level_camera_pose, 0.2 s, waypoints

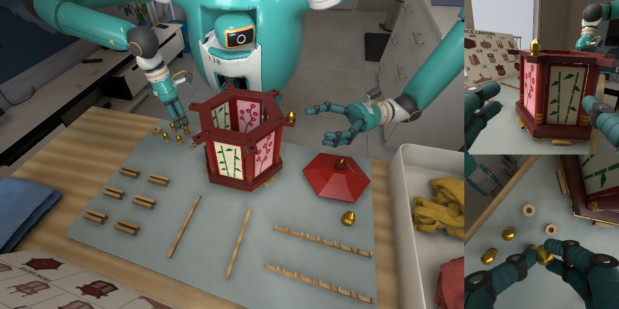R -187 456 557, 16 98 -6, 42 -13 -90, 6, tips 0 -12 145, 12 11 146, -12 11 146. L 194 405 456, -98 0 -19, -19 0 98, 89, tips 0 54 145, 12 -53 146, -12 -53 147. Base. Camera 1340, -5 74 67, 100 7 0
R453614389516598494542487410006t500500500i500500500m500500500 L548601364402500481481500598089t500500500i500500500m500500500 B500500500

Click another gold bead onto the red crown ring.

R451602392516598494542488410000t500515493i500490496m500488495 L548601364402500481481500598090i500499500m500499500 B499500500
